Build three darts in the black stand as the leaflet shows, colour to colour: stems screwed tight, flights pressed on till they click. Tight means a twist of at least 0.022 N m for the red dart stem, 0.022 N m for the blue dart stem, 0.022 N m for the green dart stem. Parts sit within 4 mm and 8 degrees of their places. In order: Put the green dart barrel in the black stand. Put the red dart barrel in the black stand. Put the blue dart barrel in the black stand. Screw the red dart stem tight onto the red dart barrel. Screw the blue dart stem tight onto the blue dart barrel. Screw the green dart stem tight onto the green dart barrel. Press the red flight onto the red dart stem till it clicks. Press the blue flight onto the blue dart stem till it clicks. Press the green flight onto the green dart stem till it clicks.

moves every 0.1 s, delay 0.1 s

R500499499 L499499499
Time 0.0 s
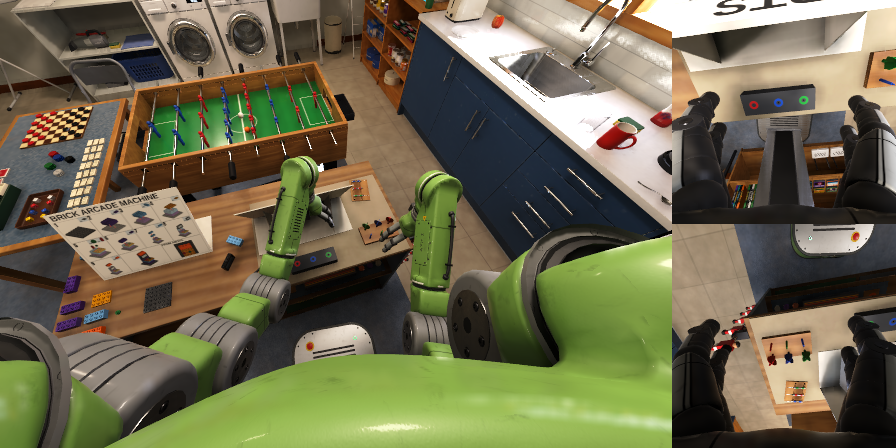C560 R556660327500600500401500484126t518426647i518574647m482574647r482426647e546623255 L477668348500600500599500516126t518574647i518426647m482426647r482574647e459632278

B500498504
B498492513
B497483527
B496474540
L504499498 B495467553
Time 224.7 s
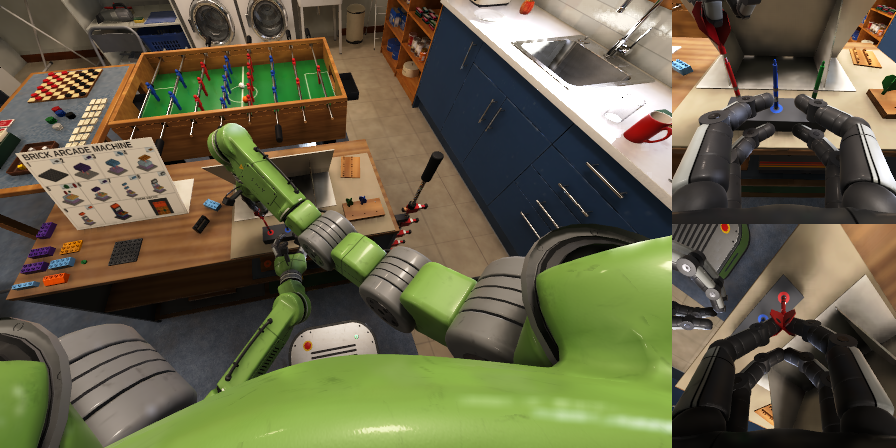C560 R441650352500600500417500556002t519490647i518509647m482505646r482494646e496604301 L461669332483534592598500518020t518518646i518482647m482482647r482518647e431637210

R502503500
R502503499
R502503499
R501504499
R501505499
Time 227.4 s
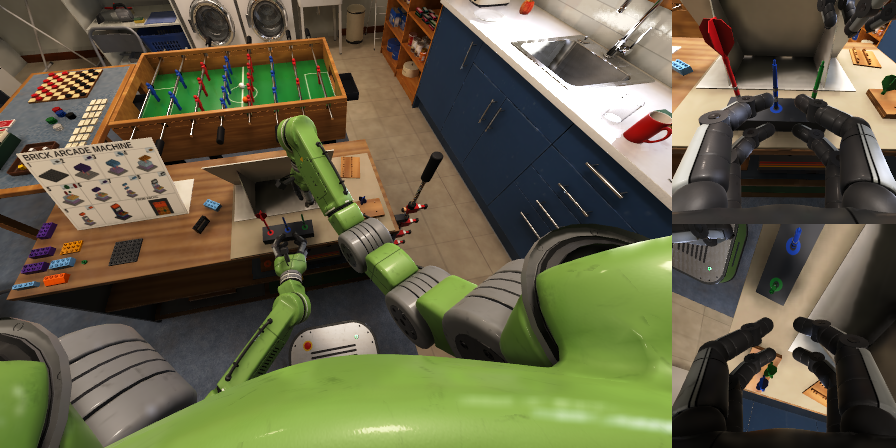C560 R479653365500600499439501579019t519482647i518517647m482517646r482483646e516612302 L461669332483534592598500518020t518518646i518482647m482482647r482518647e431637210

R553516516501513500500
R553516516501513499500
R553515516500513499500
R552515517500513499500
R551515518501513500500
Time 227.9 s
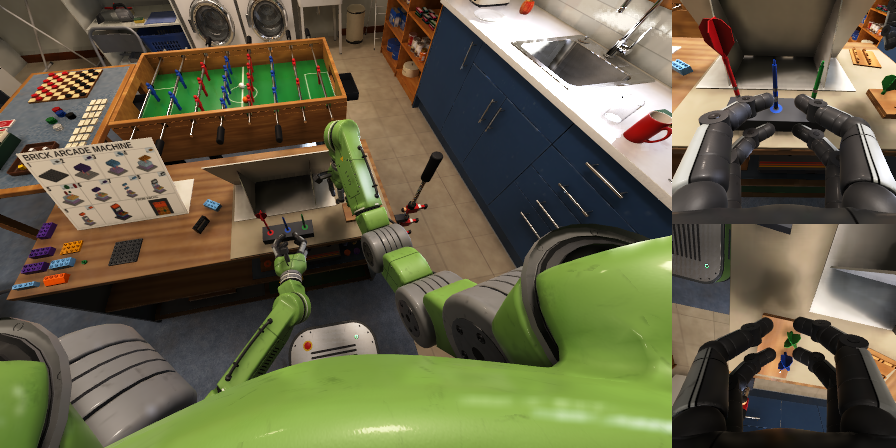C560 R506661373500600499459501591019t519482647i518517647m482517646r482483646e529619303 L461669332483534592598500518020t518518646i518482647m482482647r482518647e431637210

R549516519501512500500
R546516520501512500500
R537515517501510499500
R526514512501507499500
R514511507
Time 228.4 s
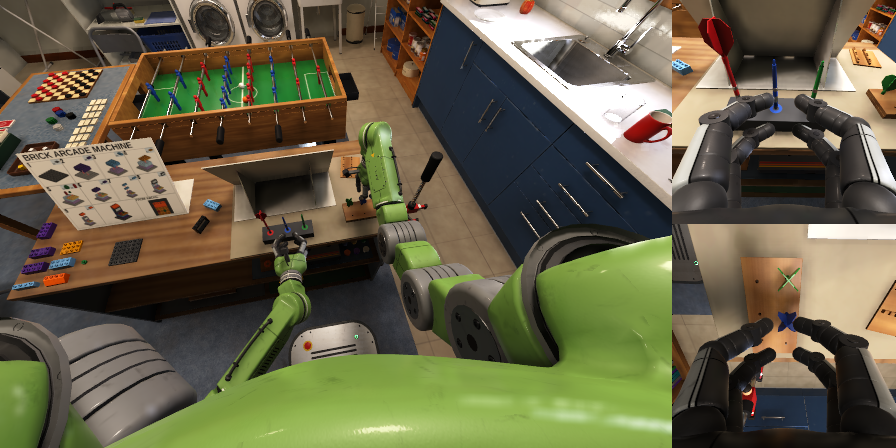C560 R529670383500600500478500598019t519482647i518517647m482517646r482483646e538621307 L461669332483535592598500518020t518518646i518482647m482482647r482518647e430637210

R506507503501501500500
R501503500
R500501499
R500500499500500500500
hold
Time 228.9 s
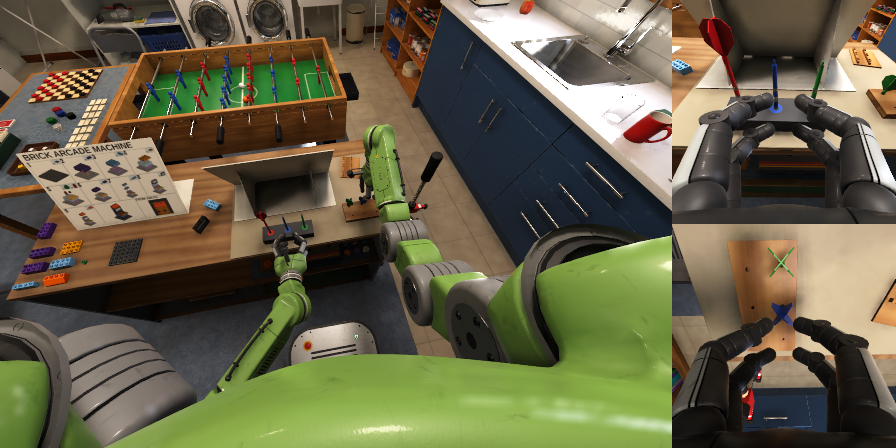C560 R531673385500600500480500598019t519482647i518517647m482517646r482483646e540621308 L461669332483534592598500518020t518518646i518482647m482482647r482518647e430637210

R500499499
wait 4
R499499499
hold
hold
hold
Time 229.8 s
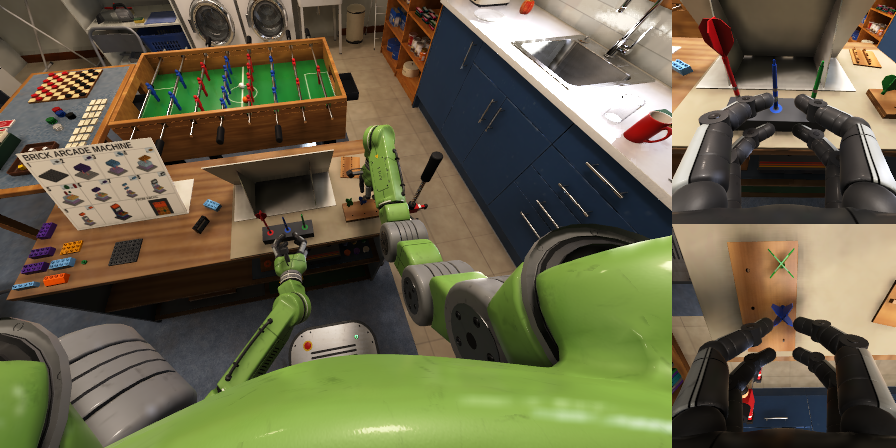C560 R531673384500600500480500598019t519482647i518517647m482517646r482483646e540621308 L461669332483534592598500518020t518518646i518482647m482482647r482518647e430637210

R500504498e500507501 Le500508500
R500509498500501500500
R500514498
R500512499
R500511498
R500506499
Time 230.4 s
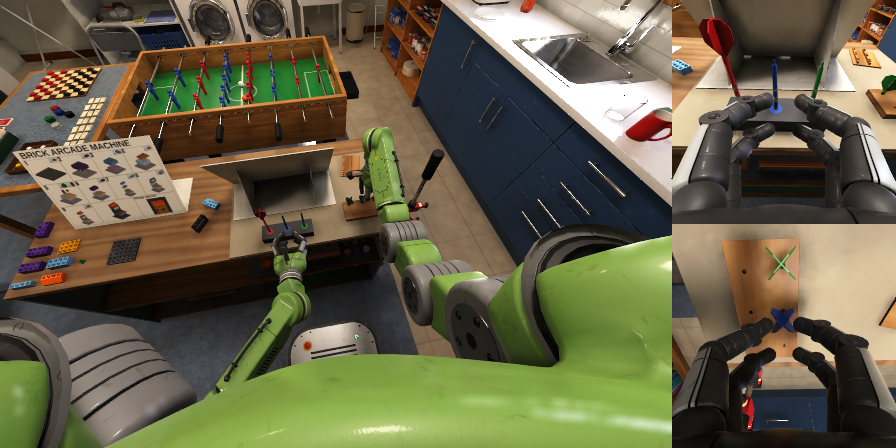C560 R531676384500600500481500598019t519482647i518517647m482517646r482483646e540621308 L461667332483535592598500518020t518518646i518482647m482482647r482518647e430637210

hold
hold
hold
Rt500505500i500495500m500496500r500504500
hold
Rt500505500i500495500m500496500r500504500
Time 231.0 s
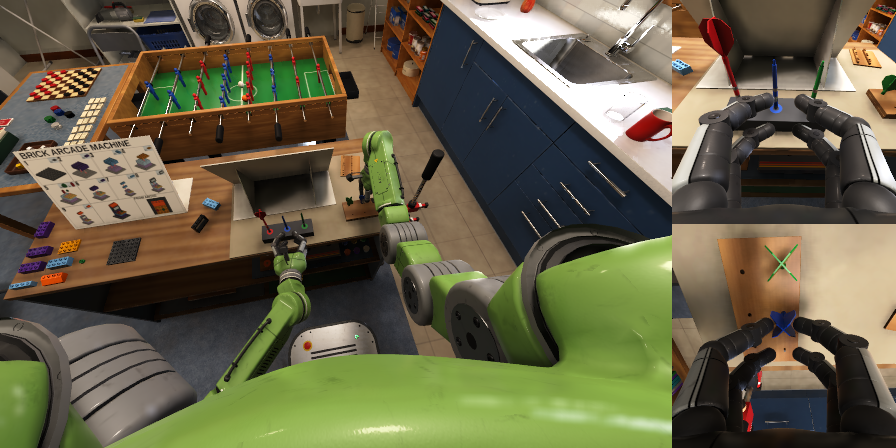C560 R531677384500600500481500598018t519483647i518517647m482517646r482483646e540622308 L461667332483534592598500518020t518518646i518482647m482482647r482518647e430637210

Rt500505500i500495500m500496500r500504500
Rt500505500i500495500m500496500r500504500
Rt500505500i500495500m500496500r500504500
R500498499t500500499i500500499m500495500r500504500
R500497499t500500499i500500499m500495500r500504500
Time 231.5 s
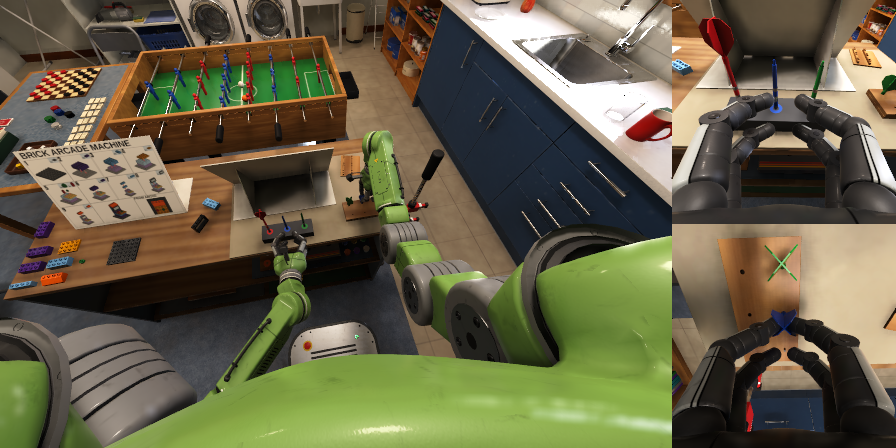C560 R531677384500600500481500598005t519490647i518511647m482510646r482489646e540622308 L461667332483534592598500518020t518518646i518482647m482482647r482518647e430637210

R500492499m500495500r500504500
R500485499r500505500
R500482499t500504499i500494498m500496498r500504498
R500483499t500507497i500489495m500491495r500509495
R500488499t500508497i500487495m500489494r500510494
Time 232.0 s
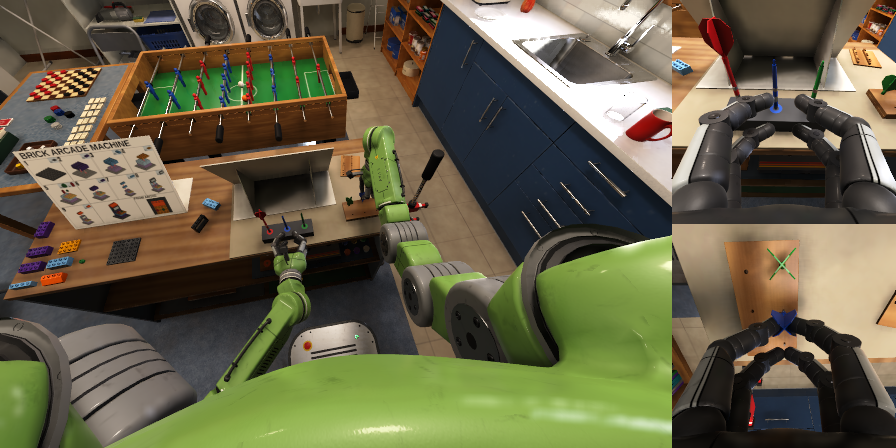C560 R531673384500600500481500598006t519490647i518512647m482506647r482493647e540621308 L461667332483534592598500518020t518518646i518482647m482482647r482518647e430637210

R500494499t500508497r500510495
Rt500508497
hold
hold
R498494497500499500500
